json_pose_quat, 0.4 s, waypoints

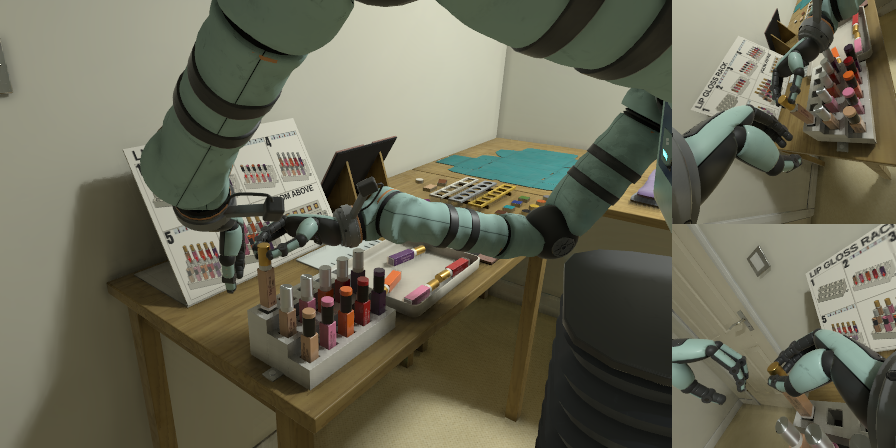R 570 106 171, 26 94 -22, 96 -27 1, 13, tips 13 27 104, 18 52 106, 3 52 105. L 567 195 173, 0 0 -100, -46 89 0, 21, tips 13 -22 104, 18 -56 105, 4 -56 105. Base. Camera 224 652 466, 37 -85 -37, -92 -40 0
{"right": {"position": [0.570, 0.106, 0.171], "rotation": [0.374, -0.620, -0.476, -0.500], "gripper": 0.013, "thumb": [0.013, 0.027, 0.104], "index": [0.018, 0.052, 0.106], "middle": [0.003, 0.052, 0.105]}, "left": {"position": [0.567, 0.195, 0.173], "rotation": [0.001, 0.235, -0.972, 0.000], "gripper": 0.021, "thumb": [0.013, -0.022, 0.104], "index": [0.018, -0.056, 0.105], "middle": [0.004, -0.056, 0.105]}, "base": [0.000, 0.000, 0.000]}

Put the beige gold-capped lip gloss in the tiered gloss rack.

{"right": {"position": [0.570, 0.107, 0.163], "gripper": 0.000, "thumb": [0.014, 0.039, 0.100], "index": [0.017, 0.045, 0.103], "middle": [0.003, 0.048, 0.103]}, "left": {"rotation": [0.001, 0.235, -0.972, -0.001], "gripper": 0.022, "thumb": [0.013, -0.023, 0.105], "index": [0.018, -0.057, 0.105], "middle": [0.004, -0.056, 0.106]}}
